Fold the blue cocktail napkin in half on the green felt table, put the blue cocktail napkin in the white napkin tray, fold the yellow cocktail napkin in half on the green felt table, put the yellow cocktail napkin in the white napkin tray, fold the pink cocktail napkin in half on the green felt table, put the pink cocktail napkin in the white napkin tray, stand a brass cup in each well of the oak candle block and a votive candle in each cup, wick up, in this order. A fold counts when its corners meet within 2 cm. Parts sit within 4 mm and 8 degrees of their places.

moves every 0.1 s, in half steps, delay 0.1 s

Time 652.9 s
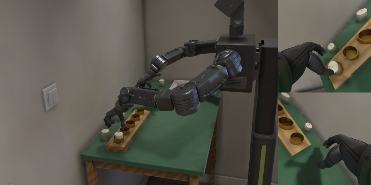C521 R499660676499600500400499502058t513504605i520575606m505575605r492534556l482533550e578609726 L464664576501600500588499453059t513497605i520425605m505425605r492466555l482467550e536608511

R539498619501526499500e570488544 L489494515500496503500
R539498619500524500500e572488540 L489494515
R539498619500524500500e569488534 L489494515499496501500
R538498618500524500500e568488530 L488496516500496500500
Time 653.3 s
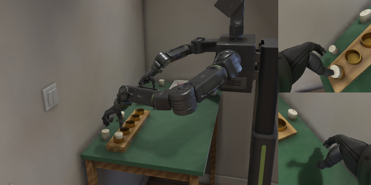C521 R505660696500600500401500516058t513504605i520575606m505575605r492534556l482533550e590607734 L461663578500600500589500455059t513497605i520425605m505425605r492466555l482467550e534609513

R538498618501524499500e564488525 L488498516
R538500618501522499500e560490521 L487498518501496501500
R538500618500522500500e557488518 L487498518501496501500
R538500618500524500500e555488515 L485500519500494500500
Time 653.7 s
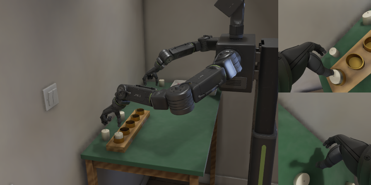C521 R512660718500600500405500531058t513504605i520575606m505575605r492534556l482533550e604605739 L459663581500600501590500457059t513497605i520425605m505425605r492466555l482467550e531610517

R538500618501524501500e549490512 L485500519
R539502619501524499500e544492509 L484500521499494501500
R538502618501522499500e542492507 L483500523499494501500
R538502618500522500500e535492506 L483500523500494500500
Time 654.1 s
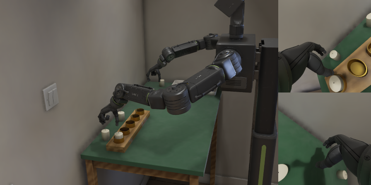C521 R517661735500600500409500542058t513504605i520575606m505575605r492534556l482533550e611604741 L456663584500600500592500460059t513497605i520425605m505425605r492466555l482467550e529611519

R538500618501522501500e531494504 L482500522500494500500
R538502618501522501500e525490504 L482500522501494501500
R539502616501520501500e521496502 L482502522501494501500
R538504615500518500500e513496502 L482504519501494501500
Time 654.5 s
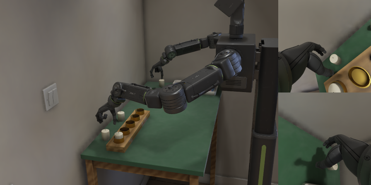C521 R523661755500600499415500553058t513504605i520575606m505575605r492534556l482533550e617602742 L453663588500600500593500463059t513497605i520425605m505425605r492466555l482467550e526612524

R538506615501516499500 L484504518500494500500
R534516605501514499500 L485510514499494501500
R531526593503512500500 L487518512
R525530572 L491520508500496500500
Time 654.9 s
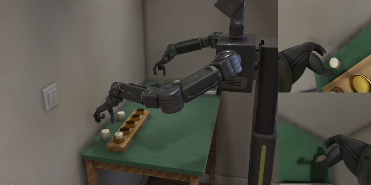C521 R529663773500600499420501560058t513504605i520575606m505575605r492534556l482533550e619602742 L450665591500600500594500466059t513497605i520425605m505425605r492466555l482467550e524613528

R519528553501506501500 L494520505
R511518530
L500506500
hold
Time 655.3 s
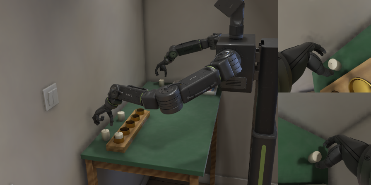C521 R531668782500600499422500563058t513504605i520575606m505575605r492534556l482533550e618603741 L449668592500600500595500467059t513497605i520425605m505425605r492466555l482467550e523615530

hold
R501498499
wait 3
R500498494 L499500496
hold
hold
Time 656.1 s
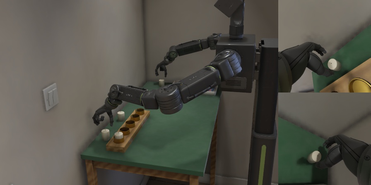C521 R531668782500600500422500563058t513504605i520575606m505575605r492534556l482533550e618604741 L449668593500600500595500467059t513497605i520425605m505425605r492466555l482467550e523615531

R500498497
L503498497
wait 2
R501504499 L501506499
R501514499 L500514497
